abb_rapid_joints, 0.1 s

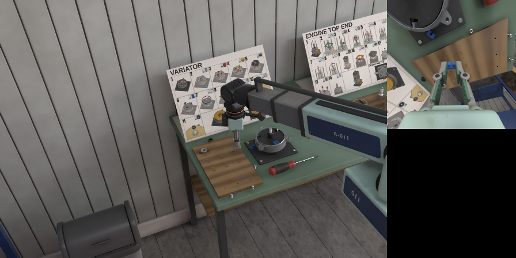R joints 71 78 93 93 0 -78 -49, 258 -598 73, 1 0 -100, 38 92 0, 17. Torso joints 673. Base. Camera 714 546 1120, -20 -76 -62, -94 33 -11
MoveAbsJ [71.0,78.4,92.9,92.9,0.4,-78.3,-48.7], vmax, fine, tool0;
g_MoveTo 17.3;
Set_torso [672.9];
Set_base [0.0,0.0,0.0];

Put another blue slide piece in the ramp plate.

MoveAbsJ [77.6,79.7,97.2,97.2,0.1,-79.5,-76.6], vmax, fine, tool0;
g_MoveTo 9.3;
